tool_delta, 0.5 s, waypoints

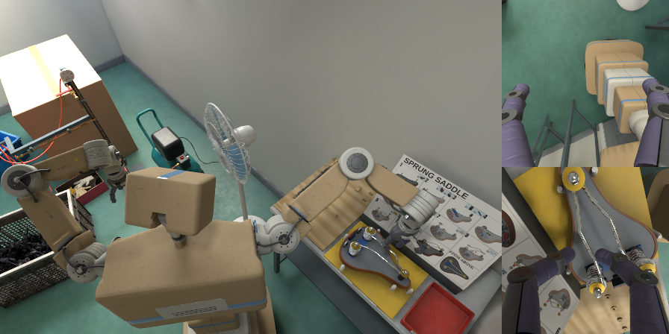R 438 1029 456, 0 100 0, -98 0 -21, 22, tips 0 -20 146, 0 19 147. L -519 939 643, 0 100 0, 99 0 13, 126, tips 0 75 146, 0 -74 147. Base. Camera 1203, -5 77 63, 100 7 0

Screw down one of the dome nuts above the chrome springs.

R467508494500500385500t500500500i500500500 L500500500500500500500 B500500500
